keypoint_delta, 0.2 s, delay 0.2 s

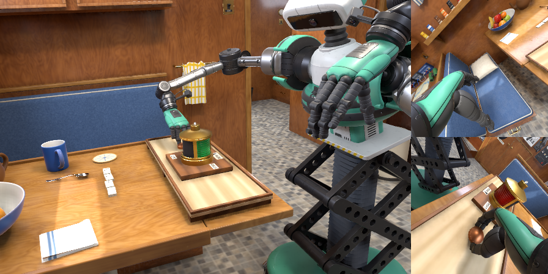R -107 429 1202, 0 100 0, 54 0 -84, 40, tips 15 17 125, 24 71 125, 6 72 125, -10 40 66, -21 39 60. L 223 170 543, 0 100 0, 94 0 35, 96, tips 15 12 123, 21 -106 124, 4 -106 125, -13 -107 122, -28 -104 102. Base. Camera 471, -2 32 95, 100 5 0

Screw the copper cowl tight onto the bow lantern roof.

R501491500508500486491500513t500507499i499497500m500497499r500500500l500500499 L500500500
